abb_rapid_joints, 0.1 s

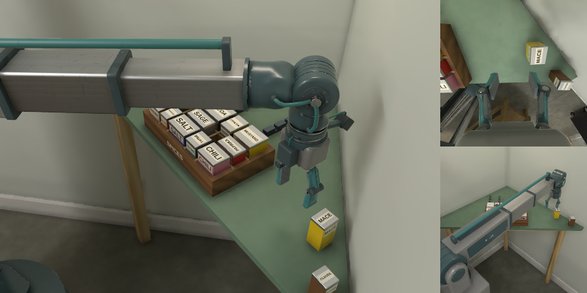R joints -1 93 167 169 0 -94 -43, 845 20 121, 0 0 -100, 70 -72 0, 59. Torso joints 630. Camera 782 -543 711, -11 74 -66, 99 14 0
MoveAbsJ [-1.4,93.5,167.4,168.9,0.1,-93.5,-42.8], vmax, fine, tool0;
g_MoveTo 59.1;
Set_torso [630.0];

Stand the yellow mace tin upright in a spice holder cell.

MoveAbsJ [0.0,93.1,179.3,180.9,0.0,-92.9,-44.3], vmax, fine, tool0;
